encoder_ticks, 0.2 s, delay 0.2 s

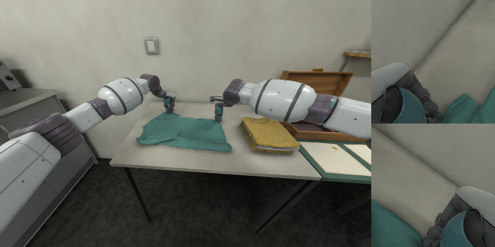R joints 124 40 -92 87 59 -63 55, 927 -166 21, 0 0 -100, 100 2 0, 0, tips 19 52 153, 31 60 154, 6 59 153. L joints 113 30 -69 62 74 -60 -2, 1012 152 24, 0 0 -100, -85 52 0, 0, tips 20 -48 154, 29 -64 155, 6 -62 154. Torso joints 279. Base. Head 3 35. Camera 266 5 445, 82 4 -57, 5 -100 0
3461,2501,1002,3042,2722,1333,2670,0,19,52,153,31,60,154,6,59,153,3335,2384,1263,2756,2894,1366,2023,0,20,-48,154,29,-64,155,6,-62,154,279,0,0,2048,2082,2447

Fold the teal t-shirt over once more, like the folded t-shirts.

3469,2509,1009,3056,2728,1319,2668,0,25,83,138,28,39,144,7,52,149,3349,2401,1264,2801,2864,1343,2100,0,26,-82,139,29,-40,144,7,-53,149,279,0,0,2048,2082,2447
